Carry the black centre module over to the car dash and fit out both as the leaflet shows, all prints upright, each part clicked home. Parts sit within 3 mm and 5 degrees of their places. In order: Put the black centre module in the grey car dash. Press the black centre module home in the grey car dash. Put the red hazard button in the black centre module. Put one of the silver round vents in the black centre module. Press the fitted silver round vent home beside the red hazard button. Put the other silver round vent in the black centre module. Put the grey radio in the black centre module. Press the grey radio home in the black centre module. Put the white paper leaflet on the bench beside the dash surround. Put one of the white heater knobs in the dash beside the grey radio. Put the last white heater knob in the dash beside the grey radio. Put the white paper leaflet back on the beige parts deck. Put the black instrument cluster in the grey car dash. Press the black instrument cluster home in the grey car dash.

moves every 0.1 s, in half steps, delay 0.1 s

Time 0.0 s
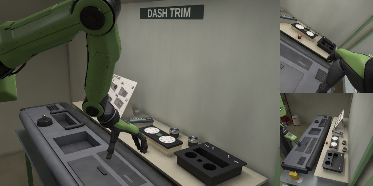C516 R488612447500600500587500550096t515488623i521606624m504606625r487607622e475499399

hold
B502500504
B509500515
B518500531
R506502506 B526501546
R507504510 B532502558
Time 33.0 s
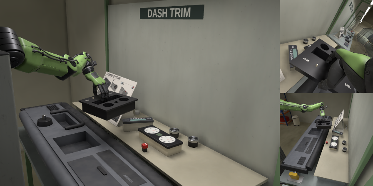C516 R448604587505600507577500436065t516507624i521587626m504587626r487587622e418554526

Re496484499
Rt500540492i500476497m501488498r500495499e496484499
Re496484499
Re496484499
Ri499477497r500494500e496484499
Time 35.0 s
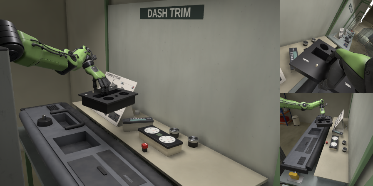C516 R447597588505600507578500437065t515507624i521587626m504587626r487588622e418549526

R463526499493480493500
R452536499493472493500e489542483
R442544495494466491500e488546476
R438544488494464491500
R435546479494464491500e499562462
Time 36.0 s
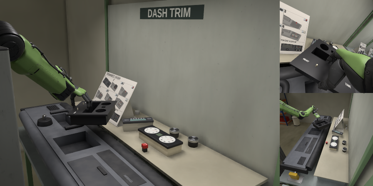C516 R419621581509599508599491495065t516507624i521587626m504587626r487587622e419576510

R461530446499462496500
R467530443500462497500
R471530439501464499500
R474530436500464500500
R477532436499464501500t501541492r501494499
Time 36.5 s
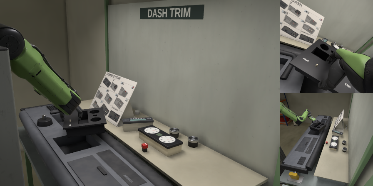C516 R409631566505599511595492529065t516507624i521587626m504587626r487587622e429585495

R481536437497466503500
R487534443494472503500
R491528450494478503500
R493518465497484503500t501544490i500474496m500487497r501493500
R499508479499490501500t501545489i500473496m500486497
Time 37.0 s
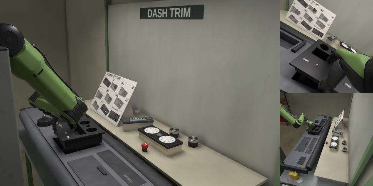C516 R405641553499600508586497551065t516506625i521586626m504587626r487587621e436588484

R503500489
R503494494
hold
R504490499503500497500t502543490i499475496m500487497r500494500
Rt501542491m500487498
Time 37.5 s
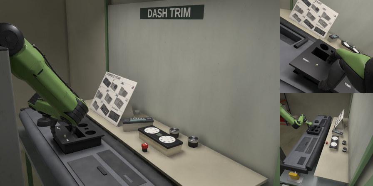C516 R404643550497600508585498553065t515507624i521586626m504587625r488587622e437588481

hold
Rt501541492i500476497m500488498
Rt501540492i500477497
R506492500503500497500
Rm501488498
Rt501543491i499475497m501487498
R503486500503498497500
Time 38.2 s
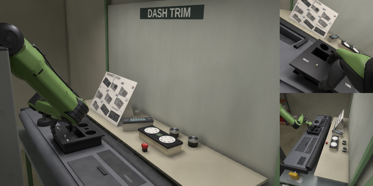C516 R404643550497600508585498553065t515507624i521586626m504587626r487587622e438588481

R500478503503496494500
R500476503503496494500
R500478503
R501484499504498496500t501541492
Re506494500
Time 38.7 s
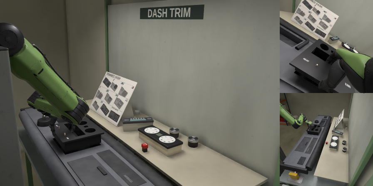C516 R403640551498600509583497556065t515507624i521587626m504587626r487587622e438588482

Re501488499
R506488500500500497500t502543490e500478497
R506490500t502545489i500474496e499480496
Rt502546489i500473496m500486497e500488497
hold
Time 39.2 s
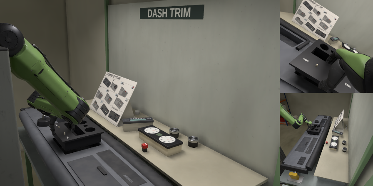C516 R403640551498600509583497556065t515507624i521586626m504587626r487587622e438588482

hold
hold
hold
hold
hold
R507486499
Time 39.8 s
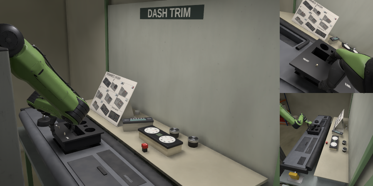C516 R403640551498600509583497556065t515507624i521586626m504587626r487587622e438588482

R509486497504500496500
Rt502545490i499474496
hold
hold
R503490500500502494500
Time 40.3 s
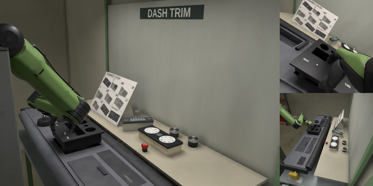C516 R404639551498600509583496556065t515507624i521586626m504587626r487587622e439587482

R503492500497502494500
R503492500
hold
hold
hold
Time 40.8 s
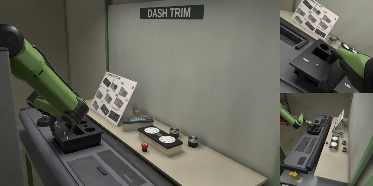C516 R403640551499600507583497555065t515507624i521586626m504587626r487587622e437588483

hold
hold
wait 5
R504492499
R504494499
hold
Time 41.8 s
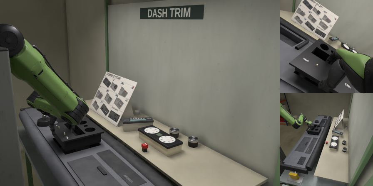C516 R403640551499600507583497555065t515507624i521586626m504587626r487587622e437588483

R506494500
R506496500
R504496499e506504503
R504496499e501496499
R506496500
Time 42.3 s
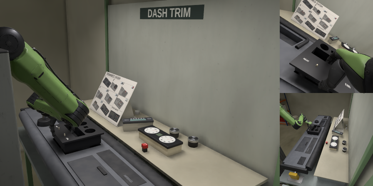C516 R403641551499600507583497555065t515507624i521586626m504587626r487587622e437590483

R506500497
R506500497e504504501
R506498500e501498499
R506498500
R504500499
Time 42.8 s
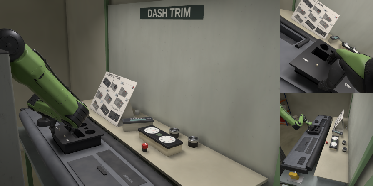C516 R403644551499600507583497555065t515507624i521586626m504587626r487587622e437592482

R504500499e504506501
R506500500
R506500500
R506502497e504504501
R504502499
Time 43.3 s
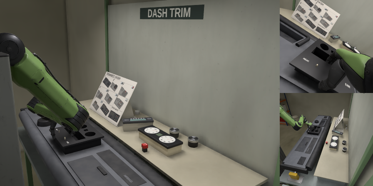C516 R403646551499600507583497555065t515506624i521586626m504587626r487587622e437596483

R506500500
R507502499e504504501
R504500499
R506500500
R504502499e504504501
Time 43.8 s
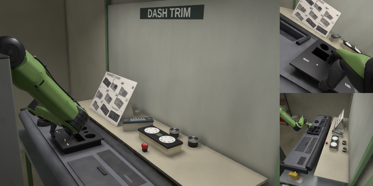C516 R403649551499600507583497555065t515506624i521586626m504587626r487587622e437598483

R504500499
R506498500
R507500499e504502501
R504500499
R506498500
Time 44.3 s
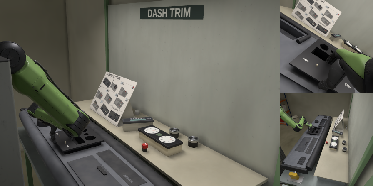C516 R403652551499600507583497555065t515507624i521586626m504587626r487587622e437600482

R506500497
R506498500e506504503
R506496500e501498499
R506494500
R506496497
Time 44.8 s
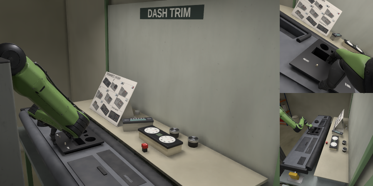C516 R403653551499600507583497555065t515506624i521586626m504587626r487587622e437602483

R504494499
R506494500e506500503
R506494500e501492499
Re500488497
hold
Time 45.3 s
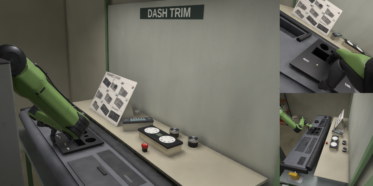C516 R403654551499600507583497555065t515506624i521586626m504587626r487587622e437603483

hold
hold
R506494500501500499500t500523498i500487499m501493499r500497500
Rt499500500i500499500m500499500r500500501
Rt500499500i500502500m500502500r500502500
Rt500498500i500503500m500503500r500503500
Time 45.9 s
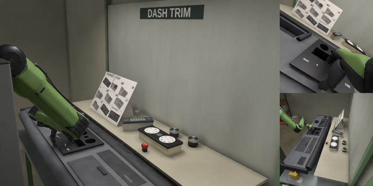C516 R403655551499600507583497555068t515505624i521588626m504588626r487588623e437603482

Rt500498500i500504500m500504500r500504499
Rt500492499i500508500m500507500r500508500
Rt500492500i500508500m500507500r500508500
Rt501495500i500503500m500504500r500504500
Rt501500501
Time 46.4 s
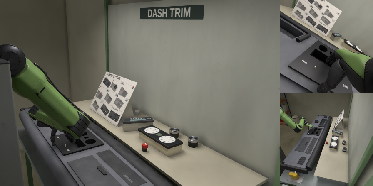C516 R404654551499600508583496555085t515496624i521597626m504596626r487597622e438602483

Rt500502500i500499500
R500496497
R499486499
R500480500500500497500
R500482500
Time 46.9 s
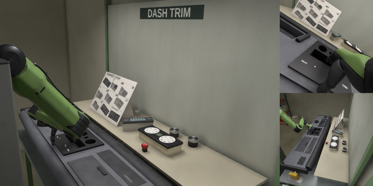C516 R404652551500600508583495555083t515498624i521596626m504596626r487597622e438602483

R507488504501500499500
R521494513504502496500
R538500522504502493500
R546500528504500490500
R546500528506500492500
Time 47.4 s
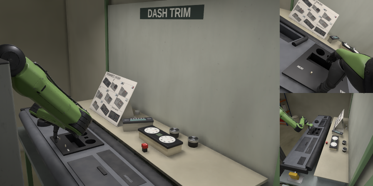C516 R408650553504599511583491554083t515497624i521596626m504596626r487597622e440600485

R539498523504502493500
R527498516
R511498506501500499500
hold
hold
